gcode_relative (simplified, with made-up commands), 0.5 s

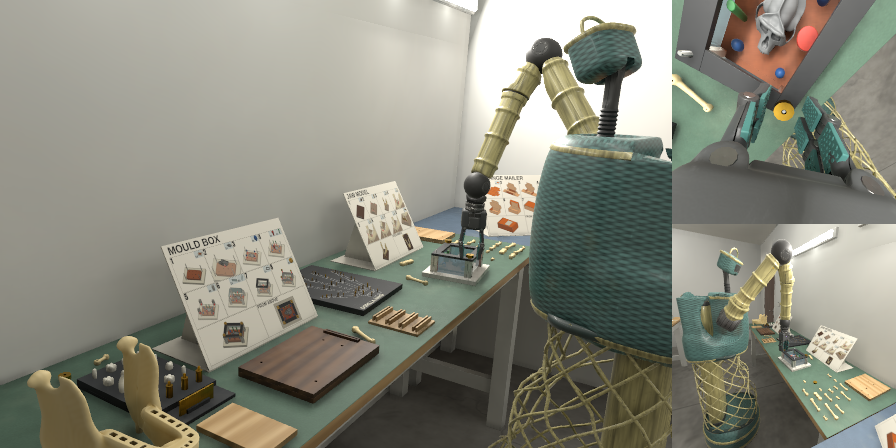R 478 -166 968, 0 0 -100, -87 -50 0, 44. Base. Camera -396 1608 1487, 62 -75 -22, -76 -65 4

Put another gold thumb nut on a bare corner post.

G91 G1 X17.9 Y-48.8 Z27.2 A-0.2 B0.3 C14.2 S43.7
